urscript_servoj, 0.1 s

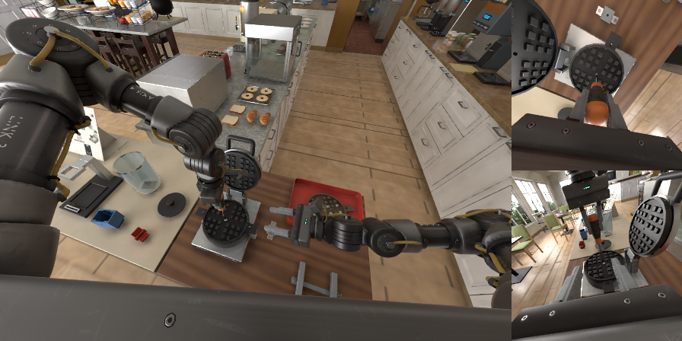R joints 52 49 -105 133 10 -15 -137, 344 -33 1098, 25 93 -28, 97 -25 0, 54. L joints 106 17 -118 128 -64 -2 -75, 397 142 1101, 1 1 -100, -100 3 -1, 29. Torso joints 921. Base. Camera 126 4 1610, 62 4 -78, 6 -100 0
servoj([0.9012, 0.8569, -1.8275, 2.3244, 0.1677, -0.2613, -2.3825]) # right
rq_move(130) # right
servoj([1.8505, 0.2935, -2.0526, 2.2404, -1.1088, -0.0363, -1.3004]) # left
rq_move(188) # left
set_torso([0.921])
set_base([0.000, 0.000, 0.0000])

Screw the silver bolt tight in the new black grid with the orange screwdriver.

servoj([0.9000, 0.8570, -1.8278, 2.3223, 0.1685, -0.2589, -2.3837]) # right
servoj([1.8447, 0.2873, -2.0424, 2.2239, -1.1203, -0.0201, -0.7478]) # left
rq_move(255) # left
set_base([0.000, 0.000, 0.0001])
